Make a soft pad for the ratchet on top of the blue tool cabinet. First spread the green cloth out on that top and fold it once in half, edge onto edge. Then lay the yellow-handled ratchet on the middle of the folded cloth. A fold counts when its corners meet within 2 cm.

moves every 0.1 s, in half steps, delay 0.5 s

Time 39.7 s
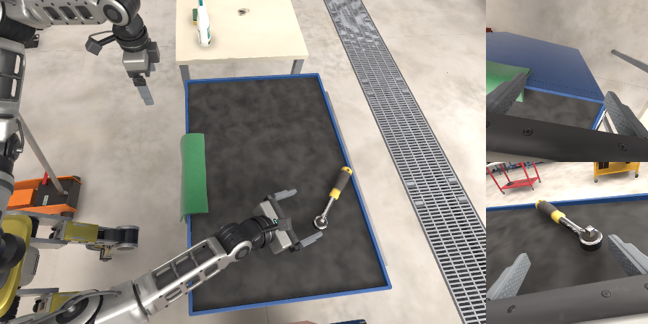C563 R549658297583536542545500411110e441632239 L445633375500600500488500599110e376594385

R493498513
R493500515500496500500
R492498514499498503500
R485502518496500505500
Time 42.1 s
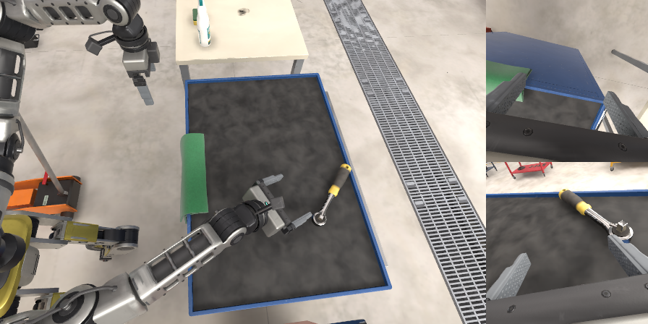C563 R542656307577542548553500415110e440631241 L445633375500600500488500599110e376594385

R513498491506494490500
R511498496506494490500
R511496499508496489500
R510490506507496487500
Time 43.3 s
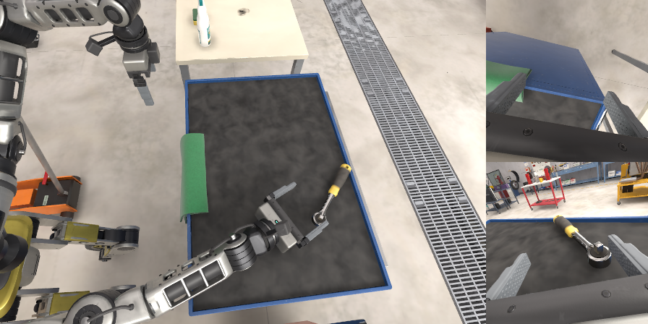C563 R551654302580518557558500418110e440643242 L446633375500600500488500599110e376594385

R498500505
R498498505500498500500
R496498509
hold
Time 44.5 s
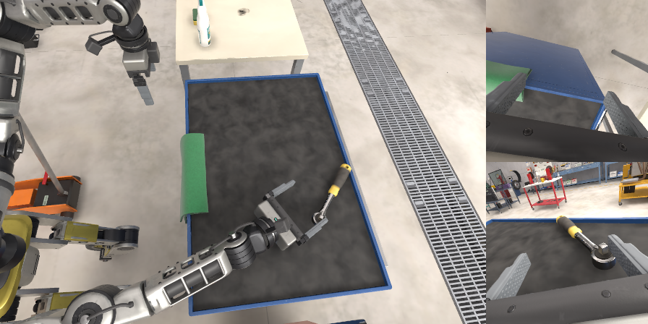C563 R550654303580518557558500419110e440643243 L445633375500600500488500599110e376594385

hold
hold
R500498500500498500489
hold
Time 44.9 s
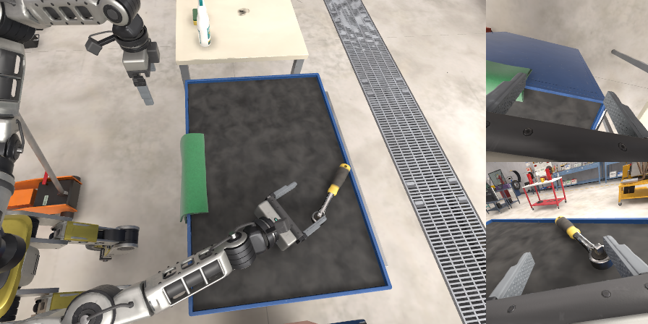C563 R550654303580518557558500419087e440643243 L445633375500600500488500599110e376594385

hold
hold
hold
R500500500500500500488
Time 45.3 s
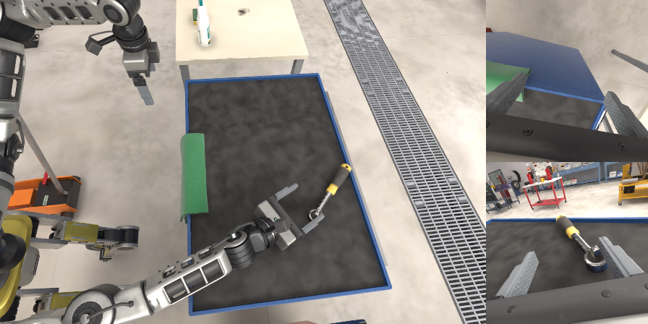C563 R550654304580518557558500419086e440643243 L445633375500600500488500599110e376594385

hold
hold
hold
R499500503500500500488
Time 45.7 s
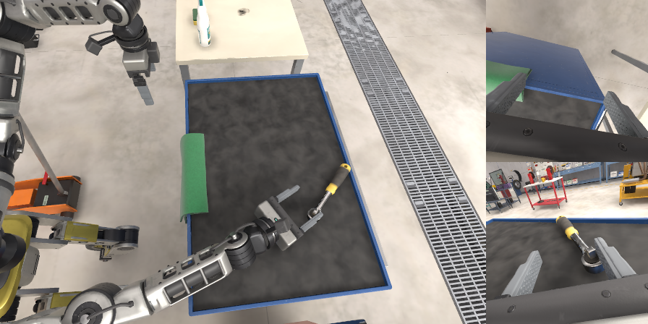C563 R550654303580518558559500419075e440643244 L445633375500600500488500599110e376594385

hold
hold
hold
R500500500502500499488
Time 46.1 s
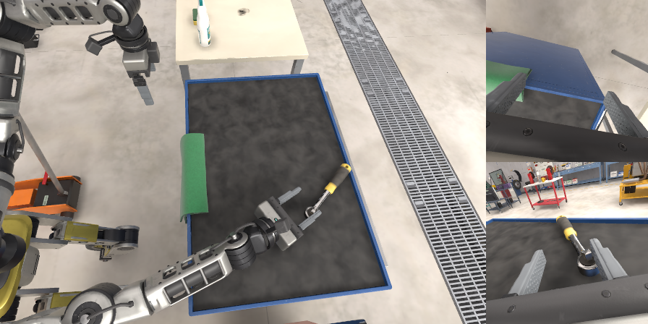C563 R550654303580518558559500419063e440643244 L445633375500600500488500599110e376594385

hold
hold
hold
R500500500500500500488
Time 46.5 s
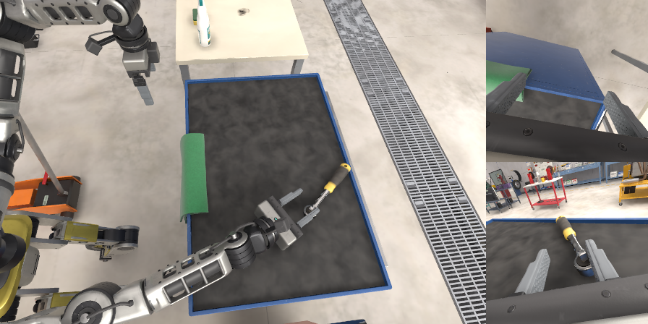C563 R550654304580518558559500419052e439642244 L445633375500600500488500599110e376594385

hold
hold
hold
R500500500500500500488
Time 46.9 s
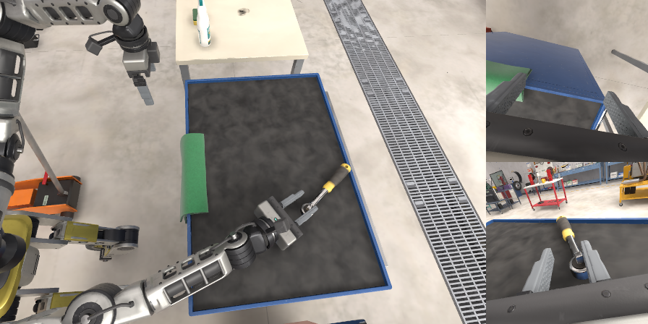C563 R550654304580517558559500419040e440643244 L445633375500600500488500599110e376594385

hold
hold
hold
R500500500500500500484
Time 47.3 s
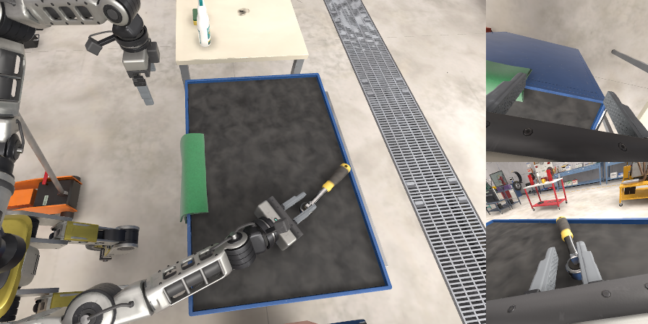C563 R550654303580517558559500419028e440643244 L445633375500600500488500599110e376594385

hold
hold
hold
hold
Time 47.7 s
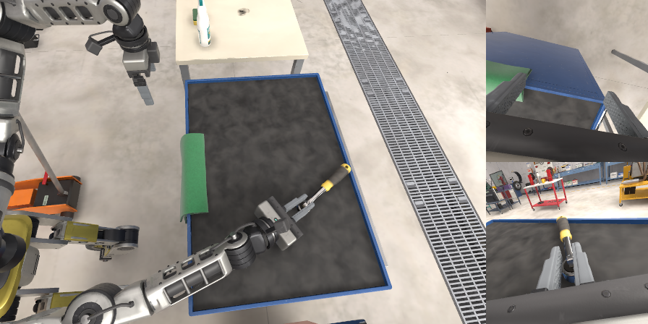C563 R550654304580517558559500419016e440643244 L445633375500600500488500599110e376594385

hold
R498490496496502505500e506488481
R493496492491504509500e514476456
R490502490492504511500e513468457 Le502498499
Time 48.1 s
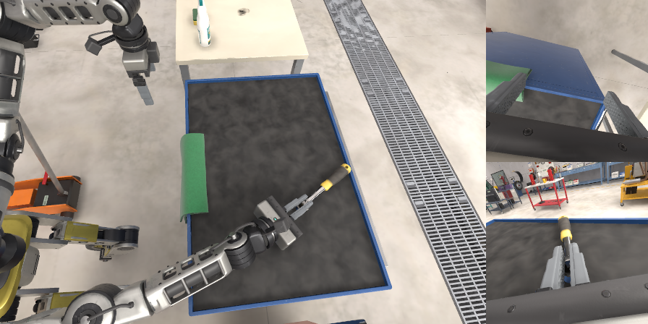C563 R550654304579517559559500420009e440643243 L445633375500600500488500599110e376594385

R487508489493502513500
R483504486490502519500
R476500481485504522500
R470500475483506523500
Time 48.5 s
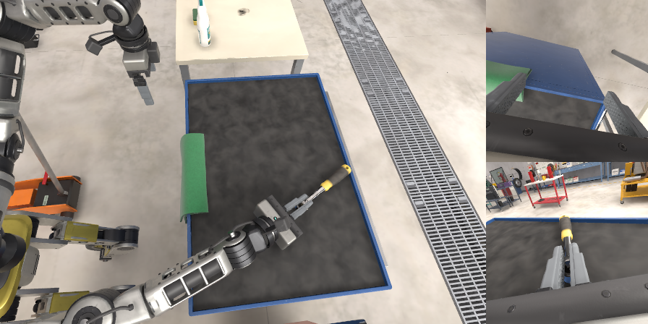C563 R549653303579521557559499419009e441640239 L446633375500600500488500599110e376594385

R468500470486508524500
R462502459486510524500
R454502450487512523500
R450500443489514522500
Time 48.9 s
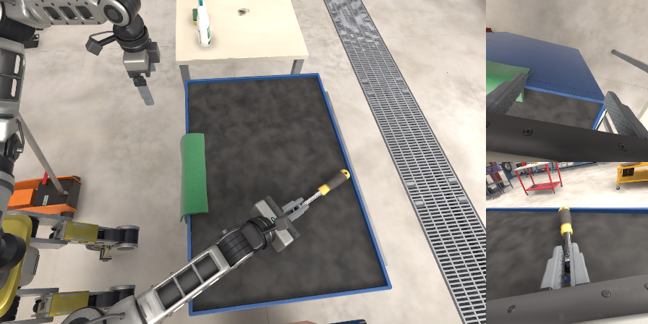C563 R545654301577535553557500418009e442632232 L446633375500600500488500599110e376594385

R450502443490514519500
R450502445491514516500
R448504446493516515500
R445504446495516512500e477462453
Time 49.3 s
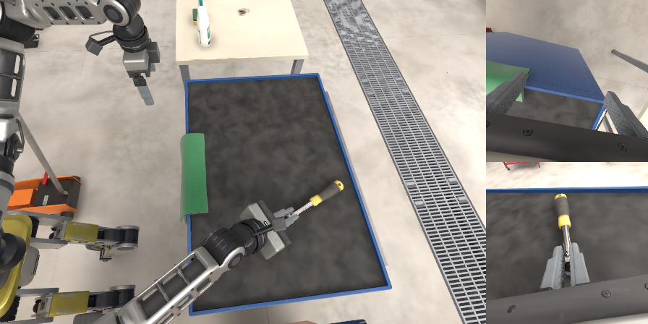C563 R537654292573552543551500414009e441619223 L445633375500600500488500599110e376594385

R443504447496516509500e477472446
R443502447497516506500e480484443
R444502448498518505500e479486445
R444502448498518505500e474482453
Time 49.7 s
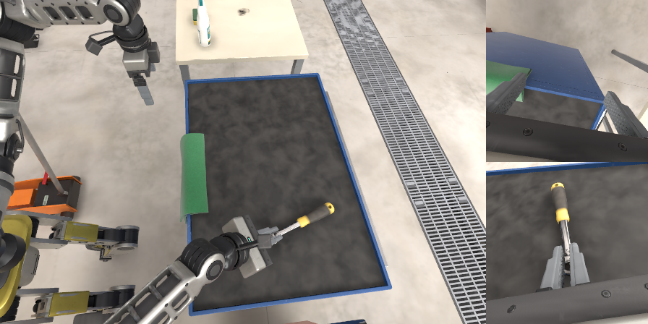C563 R526655280571563532541500409009e436608212 L445633375500600500488500599110e376594385

R446502447498516505500e472480458
R445504446498516505500e473488455
R447504449498516505500e480502454
R468504470498510505500e491508471
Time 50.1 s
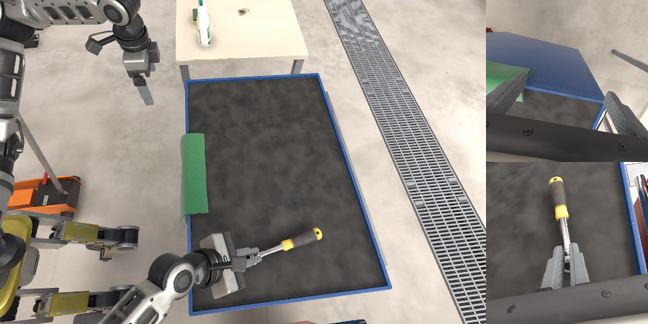C563 R515655269571566523531500405009e433604203 L445633375500600500488500599110e376594385

R490502490
R500502500499502503500
hold
hold
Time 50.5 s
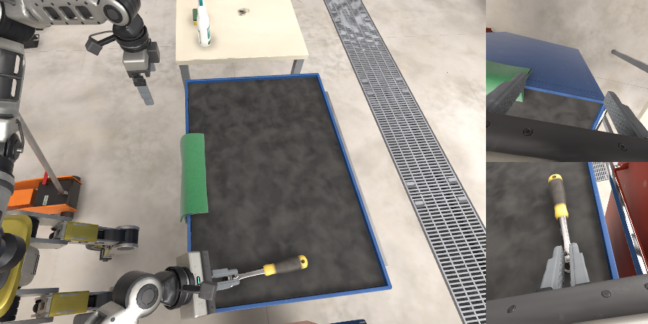C563 R503655258572568514519500402009e427600192 L445633375500600500488500599110e376594385

R500500500498500501531
hold
hold
R500500500
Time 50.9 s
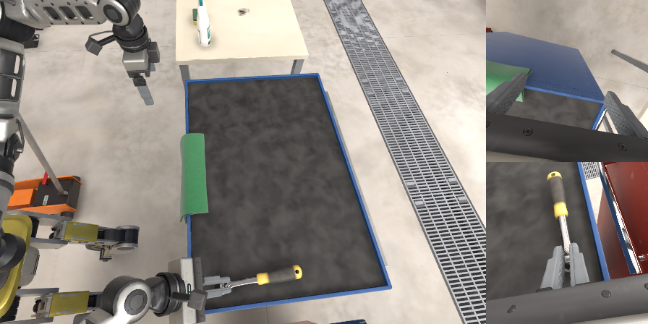C563 R500656255571569511516500401009e425601188 L445633375500600500488500599110e376594385

hold
hold
R500496500 L500496500
R500484500e500486500 L500484500e501486502
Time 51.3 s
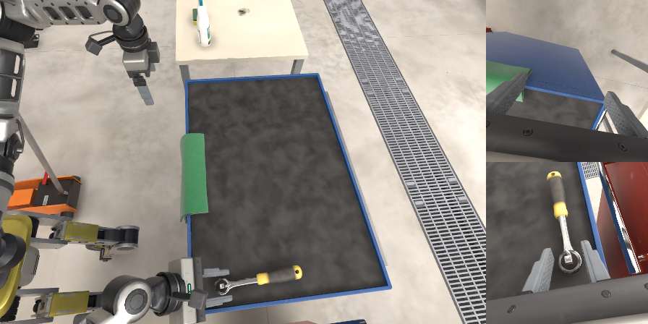C563 R500656255571570511516500401040e425601189 L445633375500600500488500599110e376594385

R500468500e502468499 L500468500e501470502
R500456500e500458500 L500456500e500458500
R500452500e497456499 L500450500e501456497
R500452500e497458499 L500452500e501456497
R500458500e500460500 L500460500e500460500
R500462500e500460500 L500462500e500460500
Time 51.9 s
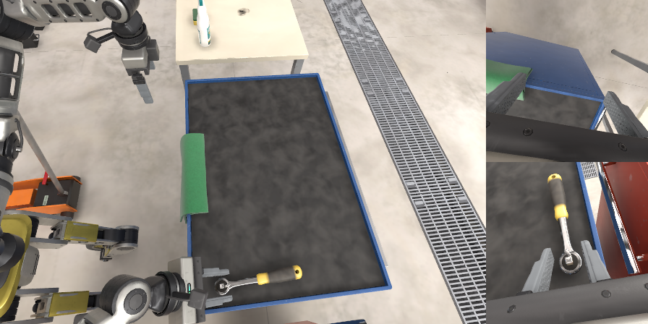C563 R500653255571570511516500401040e425600189 L446630375500600500488500599110e376593385

R500460500e500460500 L500460500e500460500
R500460500e500460500 L500460500e500460500
R500464500e502462499 L500464500e499462503
R500476500e503466501 L500476500e498466505
